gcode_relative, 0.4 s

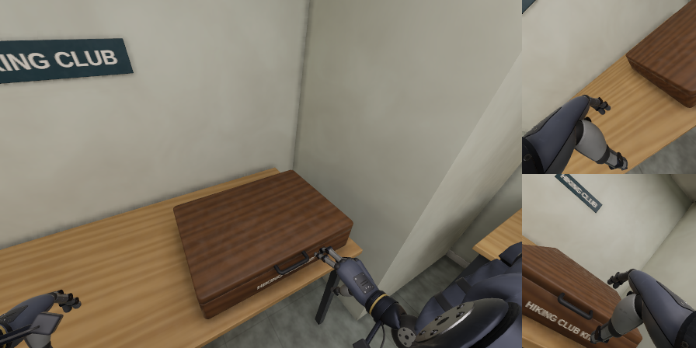R 336 -366 246, 67 -1 -75, 75 0 67, 90, tips 15 -6 125, 24 99 126, 6 99 125, -10 41 66, -21 39 60. L 458 225 323, 0 -5 -100, -100 8 0, 90, tips 15 6 124, 24 -99 125, 6 -99 125, -10 -40 66, -21 -39 60. Base. Head -28 35. Camera 128 -42 822, 72 -38 -57, -47 -88 0

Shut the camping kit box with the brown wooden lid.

T1 G91 G1 X-10.5 Y-2.0 Z11.3 A0.0 B0.0 C0.0 S89.6
T2 G91 G1 X0.0 Y0.0 Z0.0 A0.0 B0.0 C0.0 S89.9
